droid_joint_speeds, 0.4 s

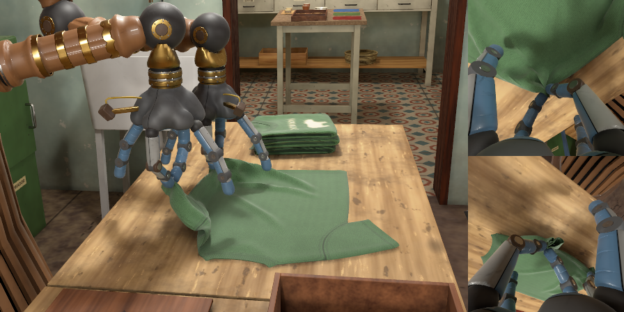R joints 0 -11 -7 112 -1 -101 -61, 441 -183 90, -1 0 -100, 37 93 0, 0, tips 0 -12 174, 116 0 177, 0 7 171, -116 0 177. L joints -24 3 -4 92 0 -96 107, 507 18 49, -1 0 -100, -19 -98 0, 1, tips 0 12 174, 115 0 177, 0 -8 173, -116 0 177. Torso joints 604. Camera 610 -1205 500, -5 94 -34, 100 4 -3

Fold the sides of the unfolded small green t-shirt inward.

[0.00, -0.13, -0.02, -0.01, -0.03, 0.14, 0.12, 1.00, 0.000, 0.000, 0.000, 0.000, 0.000, 0.000, 0.000, 0.000, 0.000, 0.000, 0.000, 0.000, -0.01, -0.07, -0.01, 0.03, -0.01, 0.06, 0.02, 1.00, 0.000, 0.000, 0.000, 0.000, 0.000, 0.000, 0.000, 0.000, 0.000, 0.000, 0.000, 0.000, 0.000]
